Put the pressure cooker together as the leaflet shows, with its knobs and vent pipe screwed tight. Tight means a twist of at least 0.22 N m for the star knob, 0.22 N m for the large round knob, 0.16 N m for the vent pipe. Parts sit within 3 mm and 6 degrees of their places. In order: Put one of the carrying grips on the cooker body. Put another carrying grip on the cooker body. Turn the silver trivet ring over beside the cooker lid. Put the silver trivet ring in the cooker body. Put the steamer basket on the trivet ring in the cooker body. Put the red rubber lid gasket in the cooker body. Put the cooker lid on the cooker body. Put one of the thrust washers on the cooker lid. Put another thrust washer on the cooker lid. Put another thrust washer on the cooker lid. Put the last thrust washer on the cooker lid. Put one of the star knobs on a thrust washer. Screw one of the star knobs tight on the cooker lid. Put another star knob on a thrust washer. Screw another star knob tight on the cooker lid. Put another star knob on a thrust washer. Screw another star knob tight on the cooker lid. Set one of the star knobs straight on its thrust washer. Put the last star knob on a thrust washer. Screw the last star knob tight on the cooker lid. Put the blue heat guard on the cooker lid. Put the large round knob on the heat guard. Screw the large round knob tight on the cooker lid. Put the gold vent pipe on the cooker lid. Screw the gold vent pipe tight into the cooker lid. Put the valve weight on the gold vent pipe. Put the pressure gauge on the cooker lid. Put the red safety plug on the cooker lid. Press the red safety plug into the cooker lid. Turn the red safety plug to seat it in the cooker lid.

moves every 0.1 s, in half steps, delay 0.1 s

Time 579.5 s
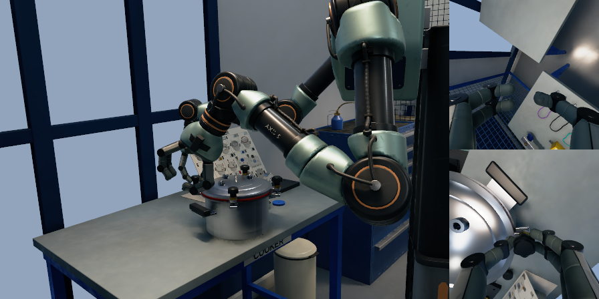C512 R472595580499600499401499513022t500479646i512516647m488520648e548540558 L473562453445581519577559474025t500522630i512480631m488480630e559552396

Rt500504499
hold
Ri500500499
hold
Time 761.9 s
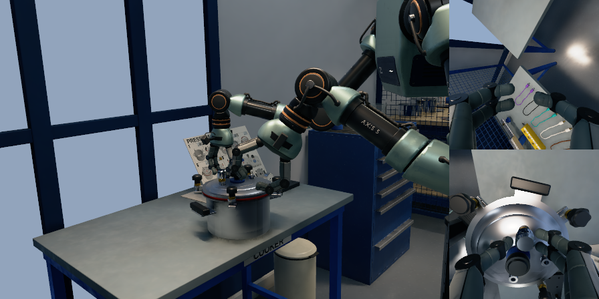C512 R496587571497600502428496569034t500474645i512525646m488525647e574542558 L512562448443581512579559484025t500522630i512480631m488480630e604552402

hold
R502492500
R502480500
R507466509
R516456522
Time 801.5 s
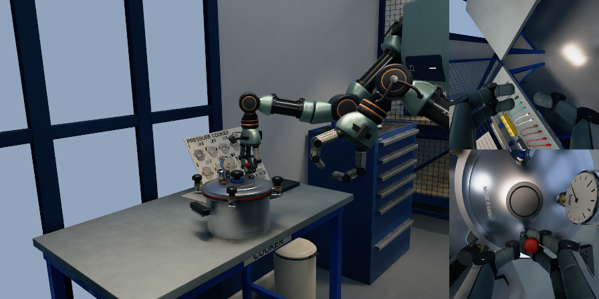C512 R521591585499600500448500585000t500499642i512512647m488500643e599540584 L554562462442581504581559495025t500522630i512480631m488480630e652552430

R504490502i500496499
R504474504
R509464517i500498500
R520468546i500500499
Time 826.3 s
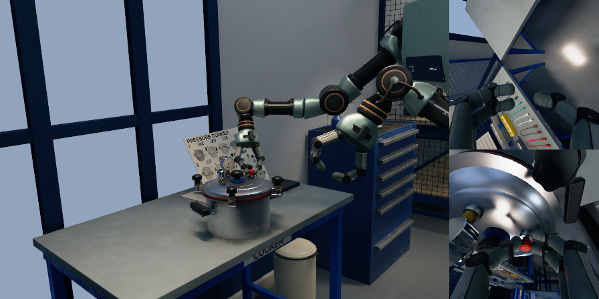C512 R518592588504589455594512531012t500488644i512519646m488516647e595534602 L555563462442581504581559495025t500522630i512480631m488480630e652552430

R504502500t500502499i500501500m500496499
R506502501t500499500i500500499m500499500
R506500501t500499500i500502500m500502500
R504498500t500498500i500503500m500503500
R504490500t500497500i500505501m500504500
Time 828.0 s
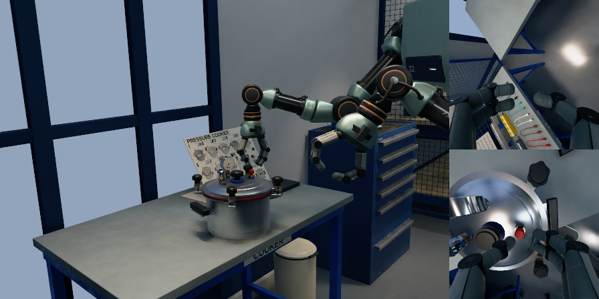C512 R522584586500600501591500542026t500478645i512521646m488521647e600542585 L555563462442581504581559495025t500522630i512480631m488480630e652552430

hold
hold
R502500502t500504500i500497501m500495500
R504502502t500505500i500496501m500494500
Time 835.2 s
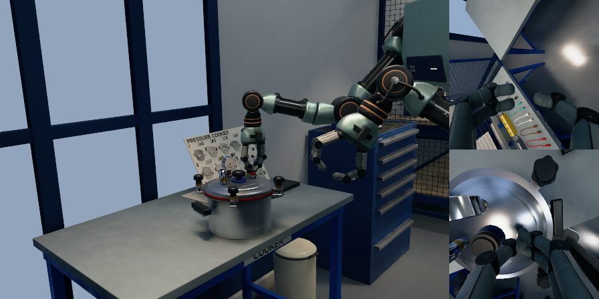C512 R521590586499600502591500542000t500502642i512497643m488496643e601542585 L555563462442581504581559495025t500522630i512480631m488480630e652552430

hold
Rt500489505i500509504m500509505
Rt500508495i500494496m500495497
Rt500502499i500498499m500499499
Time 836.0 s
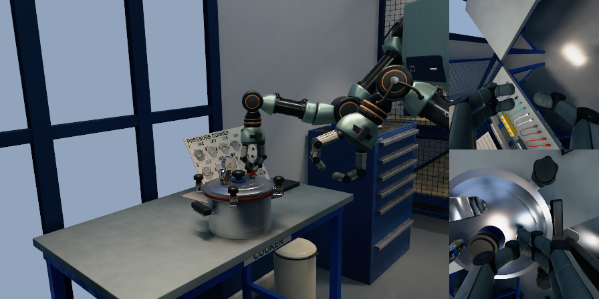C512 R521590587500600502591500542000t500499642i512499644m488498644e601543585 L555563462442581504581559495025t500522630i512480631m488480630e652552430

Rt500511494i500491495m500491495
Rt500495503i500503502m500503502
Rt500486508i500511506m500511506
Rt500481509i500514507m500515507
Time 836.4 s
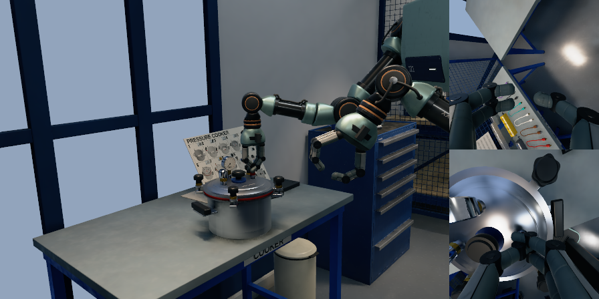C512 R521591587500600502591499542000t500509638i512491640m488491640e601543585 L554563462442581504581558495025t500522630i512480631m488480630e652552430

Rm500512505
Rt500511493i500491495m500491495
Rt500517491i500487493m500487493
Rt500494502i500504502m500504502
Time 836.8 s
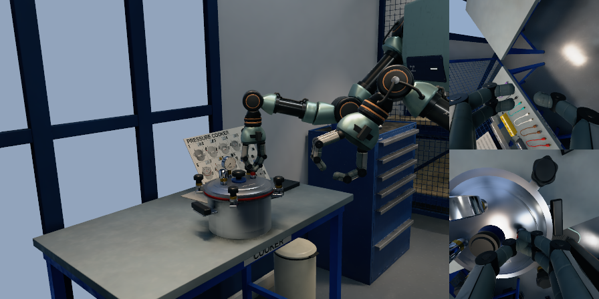C512 R522590587499600502591500542000t500501642i512497643m488497643e601543585 L555562462441581504581559495025t500522630i512480631m488480630e652552430

Ri500510505
Rt500488506i500510505m500510505
Rt500503498i500498499m500498499
Rt500506497i500495498m500496498
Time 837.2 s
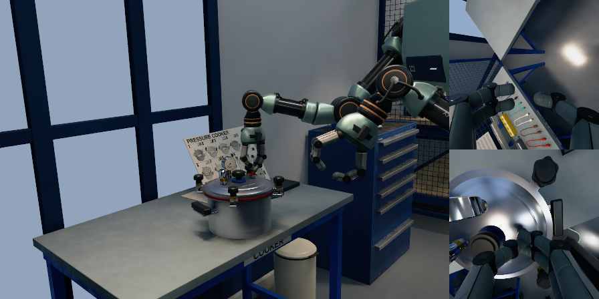C512 R521590587499600502591500542000t500496644i512500645m488500645e601542585 L555562462441581504581559495025t500522630i512480631m488480630e652552430

Rt500502499i500498499m500498499
Rt500504498i500496498m500496498
Rt500507496i500494497m500494497
Rt500510494i500492496m500492496
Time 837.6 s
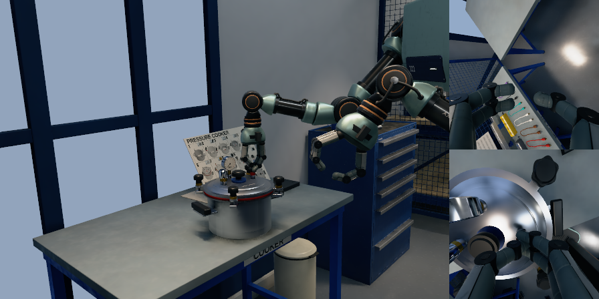C512 R521590587500600502591500542000t500502641i512496643m488496643e601543585 L555563462442581504581559495025t500522630i512480631m488480630e652552430

Rt500506497i500496498m500496498
Rt500498501i500502501m500502501
Rt500489506i500508504m500508504
Rt500483508i500512506m500512506
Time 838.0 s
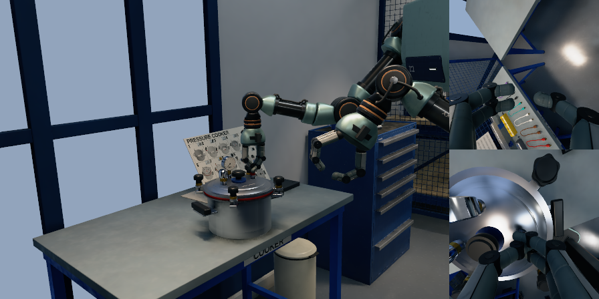C512 R521591587500600502591499542000t500507638i512492641m488492641e601543585 L554563462442581504581559495025t500522630i512480631m488480630e652552430

hold
Rt500512493i500491495m500491495
Ri500487493
Rt500494502i500505502m500505502
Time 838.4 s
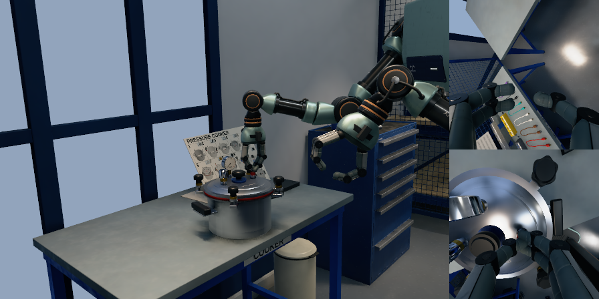C512 R522590587499600502591500542000t500501642i512497643m488497643e601543585 L555562462441581504581559495025t500522630i512480631m488480630e652552430

hold
Rt500487506i500510505m500510505
Rt500506497i500495498m500496498
Rt500516491i500488493m500488494
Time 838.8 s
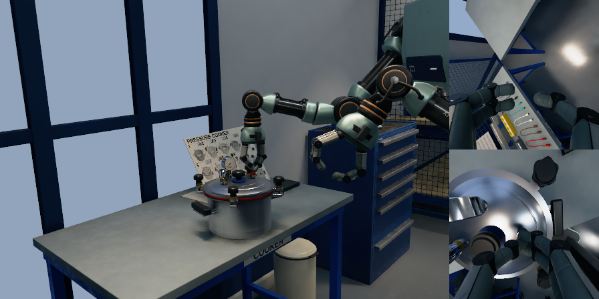C512 R521590587499600502591500542000t500496644i512501645m488500645e601542585 L555562462442581504581559495025t500522630i512480631m488480630e652552430

Rt500512493i500491495m500491495
Rt500501499i500499499m500499499
Rt500494503i500504502m500504502
Rt500497502i500502501m500502501
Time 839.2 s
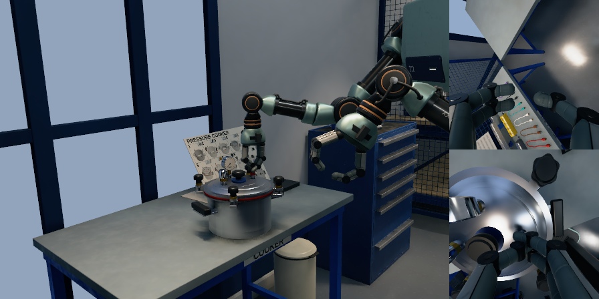C512 R521591587500600502591499542000t500506638i512493641m488492641e601543585 L554563462442581504581559495025t500522630i512480631m488480630e652552430

Rt500486506i500511505m500511505
Rt500487506
Rt500510495i500492496m500492496
Rt500515492i500488494m500488494
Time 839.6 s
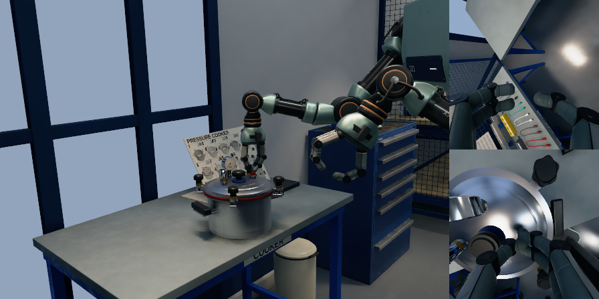C512 R521590587499600502591500542000t500497643i512500645m488500644e601543585 L555562462441581504581559495025t500522630i512480631m488480630e652552430

Rt500493502i500505502m500505502
Rt500487505m500510505
Rt500489505i500509505m500509505
Rt500510494i500492496m500493496
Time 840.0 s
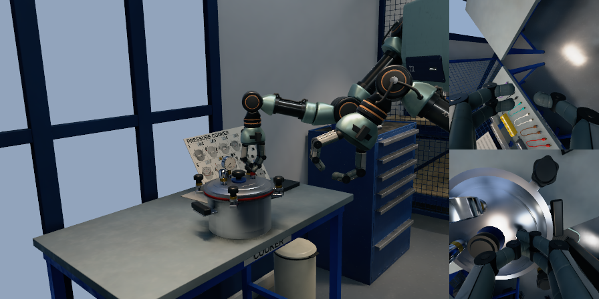C512 R521590587499600502591500542000t500498642i512499644m488498644e601543585 L555562462442581504581559495025t500522630i512480631m488480630e652552430

Rt500511494i500491495m500492495
Rt500502499i500498499m500498499
Rt500498502i500501501m500501501
Rt500502499i500498499m500498499
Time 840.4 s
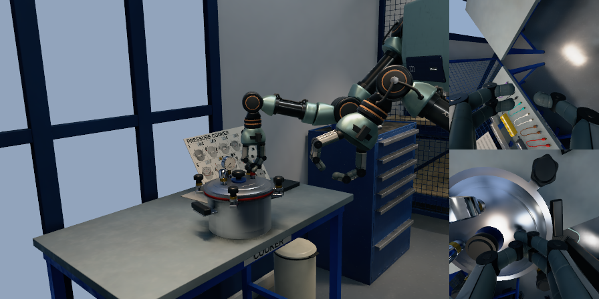C512 R522591587500600502591499542000t500504639i512494642m488494642e601543585 L555563462442581504581559495025t500522630i512480631m488480630e652552430

Rt500492504i500506503m500506503
Rt500488505i500509504m500509504
Rt500488506
hold
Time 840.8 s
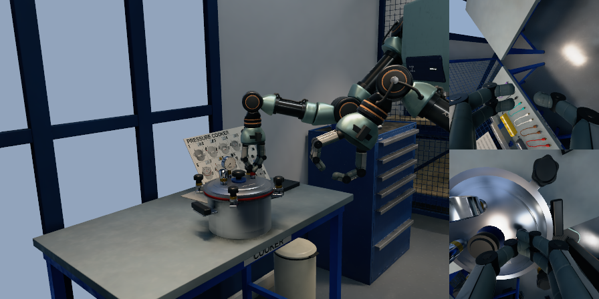C512 R521590587500600502591500542000t500498642i512498644m488498644e601543585 L555562462442581504581559495025t500522630i512480631m488480630e652552430

Rm500504502
hold
Rt500507496i500493497m500493497
Rt500522487i500482491m500482491
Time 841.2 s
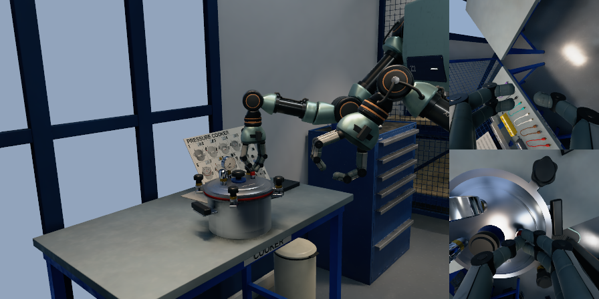C512 R522589587499600502591500542000t500493645i512504646m488504646e601542585 L555562462441581504581559495025t500522630i512480631m488480630e652552430

Rt500520488
Rt500514492i500488494m500488494
Rt500499501i500500501m500499500
Rt500489507i500508505m500508505
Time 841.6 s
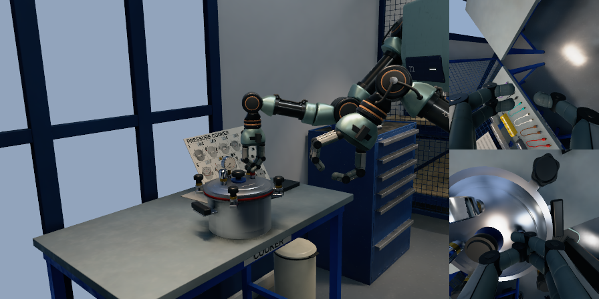C512 R521591587500600502591499542000t500511635i512489639m488489639e601543585 L554563462442581504581559495025t500522630i512480631m488480630e652552430

Rt500480510i500515507m500515507
hold
Rt500509494i500493495m500493495
Rt500515492
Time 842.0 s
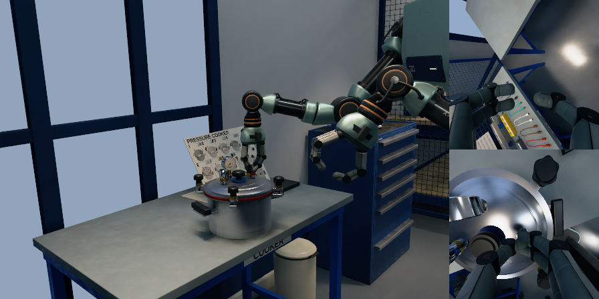C512 R521590587499600502591500542000t500497643i512499644m488499644e601543585 L555562462441581504581559495025t500522630i512480631m488480630e652552430

R504500502t500469506i500522502m500522502
R502480502t500456511i500517506m500517506
R502466500t500482505i500519506m500519506
R500468498t500492498i500515502m500516502
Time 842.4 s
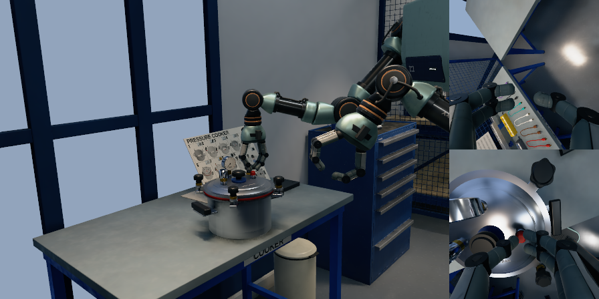C512 R522588587500600502591499542017t500475649i512509646m488509646e601543585 L554563462442581504581559495025t500522630i512480631m488480630e652552430

R500468500t500502496i500512500
R500480500t500498498
R502490502
hold
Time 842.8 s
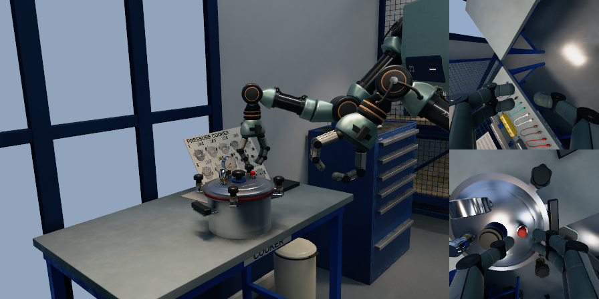C512 R521583587500600502591499542028t500476645i512521646m488522646e600542585 L555563462442581504581559495025t500522630i512480631m488480630e652552430

hold
hold
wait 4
R504504500500470500500
R504510498500440500500
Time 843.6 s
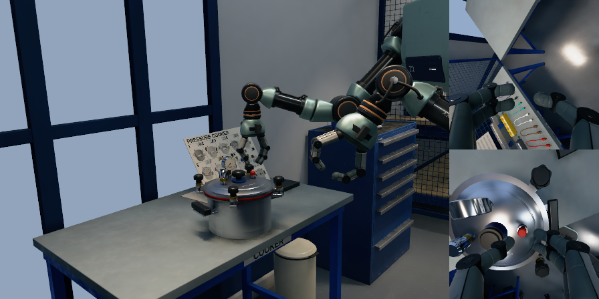C512 R521583587500600502591499542028t500477645i512522646m488522646e600542585 L555563462442581504581559495025t500522630i512480631m488480630e652552430

R504514496500418500500
R504514496500410500500
R504522498500430500500
R502532498500458500500
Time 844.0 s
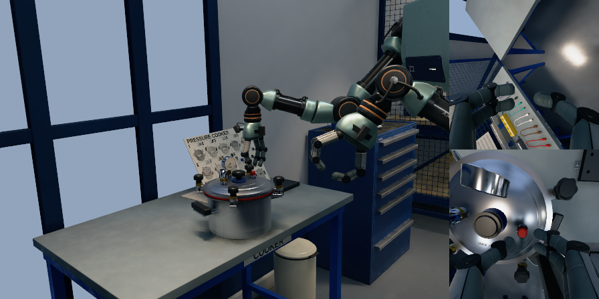C512 R522586586499600502557499582028t500477645i512522646m488522646e601542585 L555563462442581504581559495025t500522630i512480631m488480630e652552430

R502532500500480500500
R504522500
R504510502
hold
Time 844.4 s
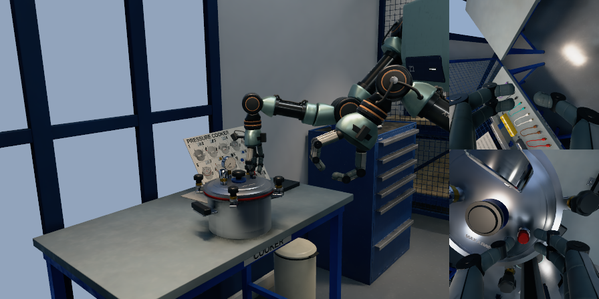C512 R522592586499600502539499592028t500477645i512522646m488522646e601543585 L554563462442581504581559495025t500522630i512480631m488480630e652552430

hold
R502498500
Rt500503500i500496500m500497500
R504498500t500507500i500493500m500493500
Rt500502500i500498500m500498500
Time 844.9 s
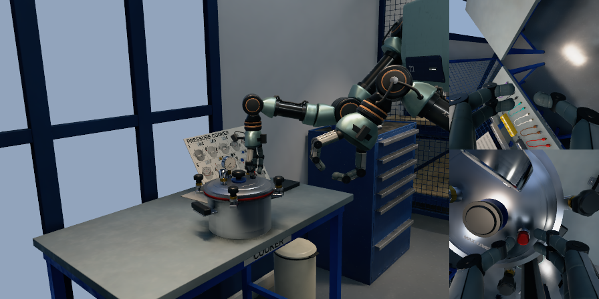C512 R522593586499600502540499592025t500478645i512521646m488521646e602543585 L555563462442581504581559495025t500522630i512480631m488480630e652552430

Rt500501500i500498500m500498500
Rt500504500i500495500m500496500
Rt500504500i500495500
Rt500504500i500496500m500496500
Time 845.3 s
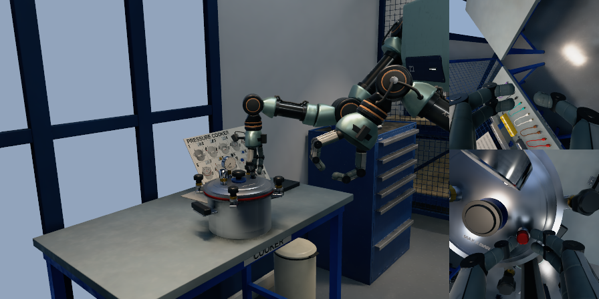C512 R523593586499600502540499592016t500483645i512516647m488517646e602543585 L555563462442581504581559495025t500522630i512480631m488480630e652552430

Rt500501500i500499500m500499500
Rt500504499i500496499m500497499
Rt500501500i500499500m500499500
Rt500504499i500496499m500497500
Rt500501501i500499500m500499501
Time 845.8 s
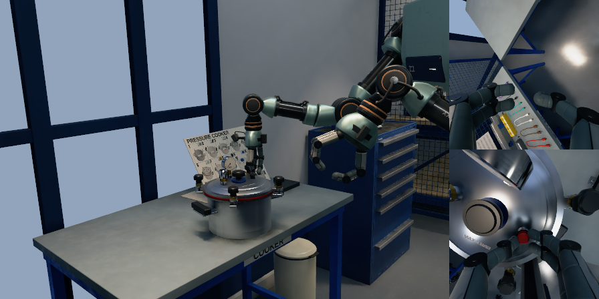C512 R523593586499600502540499592011t500485645i512513647m488513646e602543585 L555563462442581504581559495025t500522630i512480631m488480630e652552430

Rt500503499i500497499m500499500
Rt500506498i500495499m500496499
Ri500495498
Rt500504499m500498499
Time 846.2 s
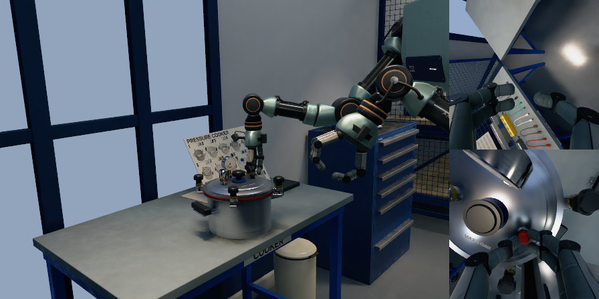C512 R523592586499600502539499592007t500487645i512512646m488511646e602543585 L555563462442581504581559495025t500522630i512480631m488480630e652552430

R504500502t500502500i500496499
Rt500501500i500497500m500501500
Rm500502501
Rt500501500i500499500
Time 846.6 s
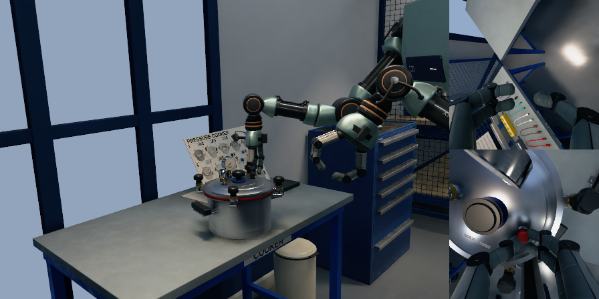C512 R523592586499600502539499592005t500488645i512512646m488509645e602543585 L555563462442581504581559495025t500522630i512480631m488480630e652552430

Rt500501500
Rt500501500i500500499
Rt500500499m500501500
hold
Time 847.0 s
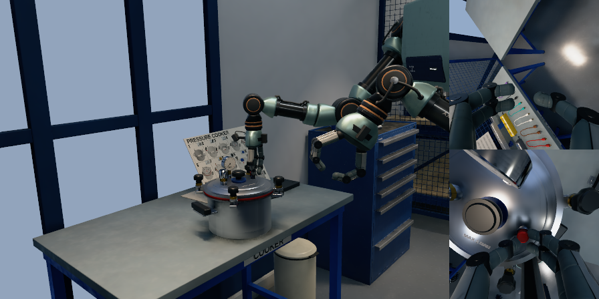C512 R523592586499600502539499592007t500487646i512513647m488511646e602543585 L555563462442581504581559495025t500522630i512480631m488480630e652552430

Ri500499500
Rt500502500i500498500
Rt500504499i500497499m500499499
hold
Ri500497499m500499500
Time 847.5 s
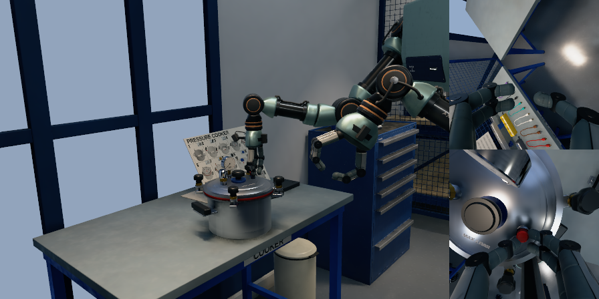C512 R523593586499600502539499592008t500487645i512513647m488511646e602543585 L555563462442581504581559495025t500522630i512480631m488480630e652552430

hold
hold
Rt500501500
Rt500500501i500499500
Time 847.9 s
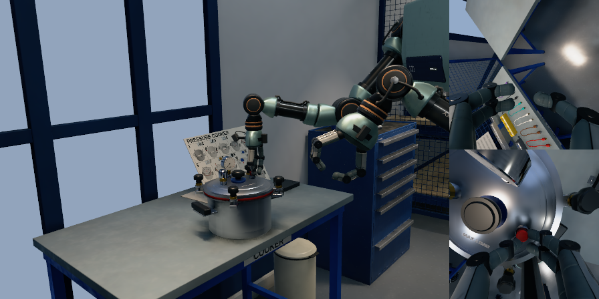C512 R523593586499600502539499592005t500489644i512512646m488510646e602543585 L555563462442581504581559495025t500522630i512480631m488480630e652552430

Ri500497500
Rm500501500
Rt500499500i500499500
hold
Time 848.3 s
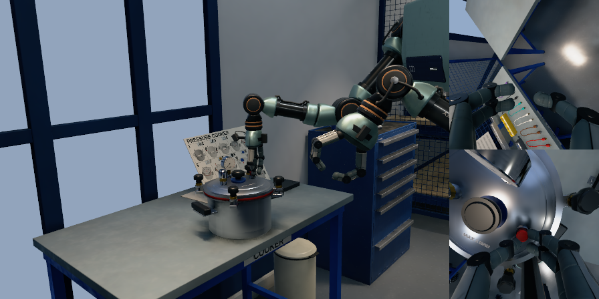C512 R523592586499600502540499592006t500488646i512512647m488510646e602543585 L555563462442581504581559495025t500522630i512480631m488480630e652552430

hold
hold
hold
Rm500501501
